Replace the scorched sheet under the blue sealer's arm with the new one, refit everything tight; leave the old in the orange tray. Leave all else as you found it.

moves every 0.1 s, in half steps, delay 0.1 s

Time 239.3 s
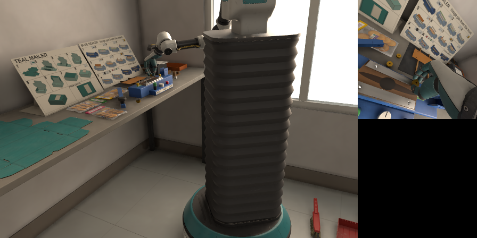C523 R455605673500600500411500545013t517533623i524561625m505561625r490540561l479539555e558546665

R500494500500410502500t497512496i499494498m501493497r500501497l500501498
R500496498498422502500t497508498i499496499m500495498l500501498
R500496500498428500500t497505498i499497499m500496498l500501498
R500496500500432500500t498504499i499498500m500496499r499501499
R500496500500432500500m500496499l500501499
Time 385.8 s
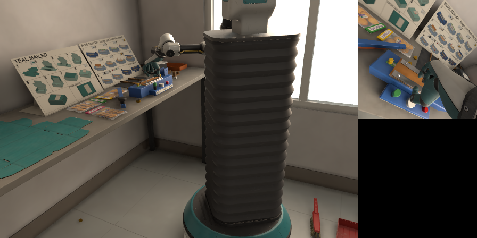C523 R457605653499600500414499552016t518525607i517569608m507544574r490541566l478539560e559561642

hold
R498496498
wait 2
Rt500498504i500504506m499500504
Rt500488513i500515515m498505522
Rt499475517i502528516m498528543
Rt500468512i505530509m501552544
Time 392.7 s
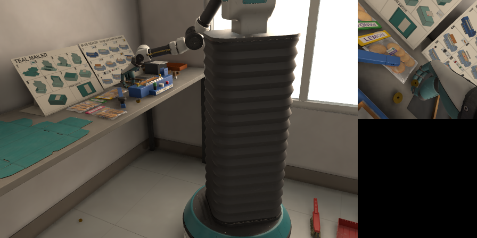C523 R420620670500600501404500527016t515530624i524562625m507560625r490540561l479539555e519553640

R502462498m499496499l500500498
R502472500t501508498r500501497l500500498
Rt501509498
R500490498i499495499m500495498l500501499
Rr499501499l500501499
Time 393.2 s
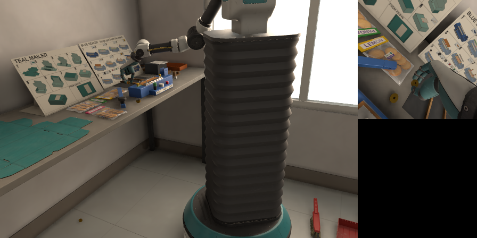C523 R420614670500600501404500527015t515531624i524561625m506560625r491541557l479540552e520553641

Rt501509498i498494498
Rr499501499l500501499
R502488498500498500500t501510497r500502499
R504474496500496500500t502511497
R507466493500488500500
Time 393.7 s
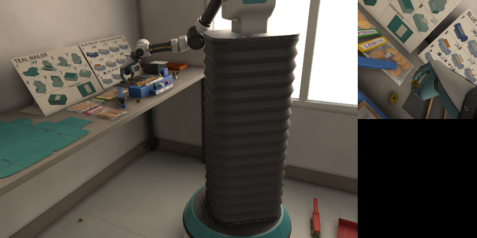C523 R420613670500600500404500526014t515530624i523561625m506559625r490542556l478541551e521553642

R511472489500478500500
R515480485500466500500t501511497
R518484480498454500500
R522484474498442500500
R525482470500430500500
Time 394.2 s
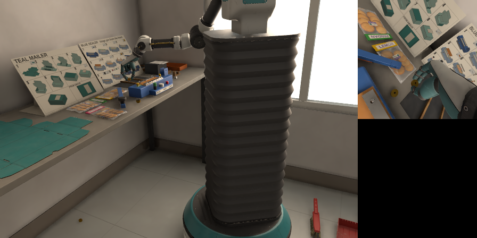C523 R423608667500600500400500505014t516531624i523561625m506559625r490543556l478541551e524552647

R527482468500426500500
R527482466498424500500
R529482467498424500500
R527480466498424500500
R527480468498424500500
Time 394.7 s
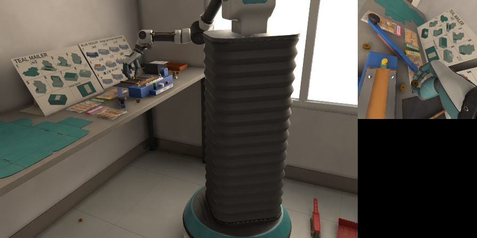C523 R430604659500600501420500440014t516531624i523561625m506559625r490543556l478541551e524546655

R527480466498422500500
R527482466498424500500
R525482466500426500500t500511497
R525484468500432498500
R522486474500442498500
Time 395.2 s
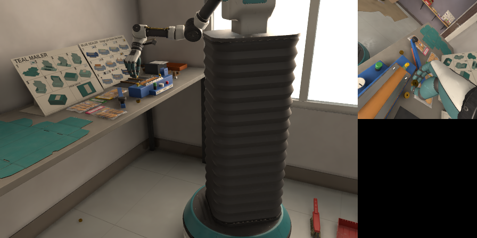C523 R436601651499600500472500404014t515531624i523561625m506559625r490543556l478541551e514543652

R518490478498454498500
R514492483500464498500
R511500489500476500500
R509510493500486500500
R506512497
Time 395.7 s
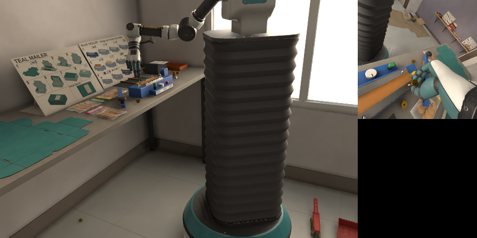C523 R439600647499600499505499400014t515531624i523561625m506559625r490543556l478541551e509542647

hold
R502498498
hold
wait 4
R500502498
R500508500
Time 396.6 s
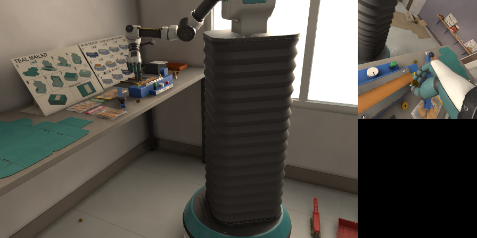C523 R439602647500600499506499400014t515531624i523561625m506559625r490543556l478541551e508542647

R500508500
hold
hold
R502496498
R502498496
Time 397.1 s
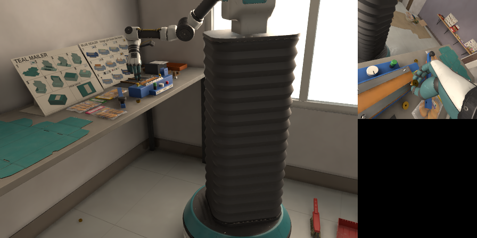C523 R439604647500600499506499400014t515531624i523561625m506559625r490543556l478541551e507542646

R504498496
hold
R506498499
R504498500
R502498502
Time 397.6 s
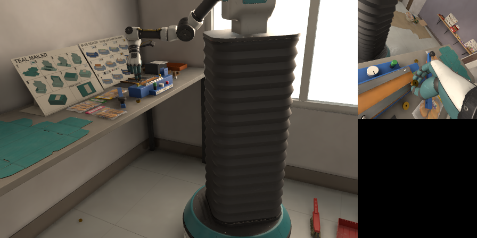C523 R439604647500600499506499400014t515531624i523561625m506559625r490543556l478541551e508542646

R500498500
R500498498
R500498496
hold
R502498496
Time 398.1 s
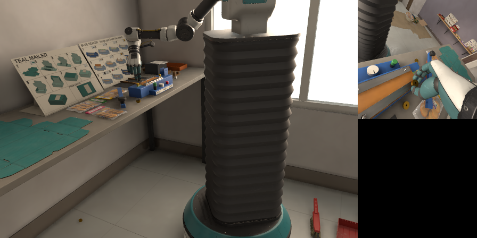C523 R439605647500600500506500400014t515531624i523561625m506559625r490543556l478541551e507542645

hold
R502498498
hold
R502496498
hold
Rt499511497
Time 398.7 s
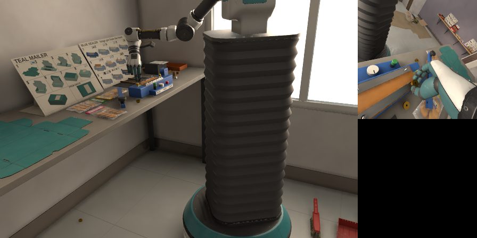C523 R439605647500600499506499400014t515531624i523561625m506559625r490543556l478541551e507542645

hold
hold
hold
hold
R502498498t502523492i498488496m500489495r500499501l500500501
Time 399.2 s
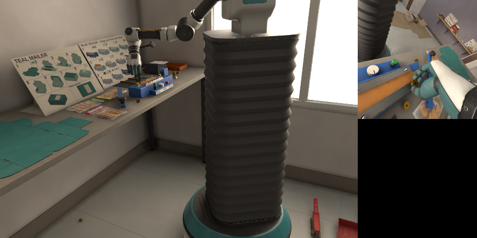C523 R439605647500600499506499400014t514531624i523561625m506559625r490543556l478541551e507542645

R502500498t502524491
R502500496t501508498i499496499m500496499r500500501
Rt500498500i500502500m499502500r500501499l500500499
Rt500496500i500504500m499504500
Rt500496500i500505500m500505500
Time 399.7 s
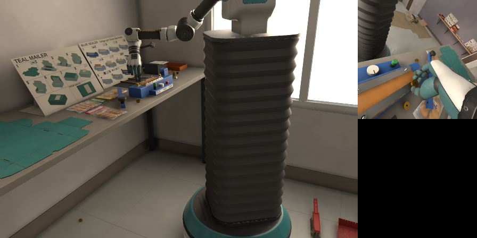C523 R439605647500600499506499400018t515529624i524563625m506561625r490543556l478541551e507542645

R502498498
Rm500503500l501500501
Rt500500501m500503500r500499502l500500503
Rt500501500r500498506l500499503
R504494498t500501500r500498504l501498506
R506492501t500505500i500496500m500496500r500498508l501498507
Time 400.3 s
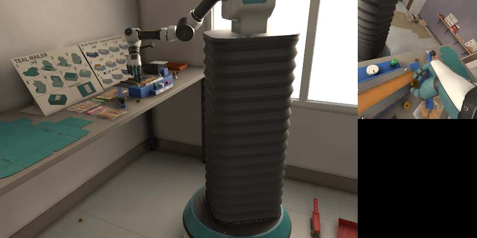C523 R439606647500600499506499400024t515527625i524566625m506567625r490541559l478541554e507542645

R506492501t501512497i499495498m500495498r500499505l501499504
Rt500504500i500496500m500496500r500500505l500500503
Rt502514496i499494498m500495498r499500500l500500499
Rt503522492i499490497m500491496r500500497l500500497
Rt503524491i499490497m500490496l501500497
